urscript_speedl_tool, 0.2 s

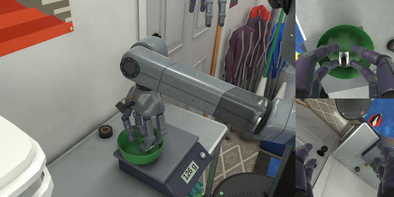R 200 253 914, 0 100 0, 17 0 -99, 151, tips 22 -87 176, 22 87 176, -22 87 176, -22 -87 176. L -18 524 574, -8 99 -7, -64 0 77, 27, tips 22 23 176, 22 -23 176, -22 -24 176, -22 24 176. Camera 636, 0 55 83, 100 0 0

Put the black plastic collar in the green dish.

speedl(in_tool([0.000, 0.000, 0.000, 0.00, 0.00, 0.00]), a=5) # right
rq_move(0) # right
set_thumb([0.000, 0.000, 0.000]) # right
set_index([0.000, 0.000, 0.000]) # right
set_middle([0.000, 0.000, 0.000]) # right
set_ring([0.000, 0.000, 0.000]) # right
speedl(in_tool([0.020, 0.008, -0.171, 0.03, -0.01, -0.22]), a=5) # left
rq_move(177) # left
set_thumb([0.000, 0.066, 0.000]) # left
set_index([0.000, -0.064, 0.002]) # left
set_middle([0.000, -0.060, 0.000]) # left
set_ring([0.000, 0.065, 0.000]) # left
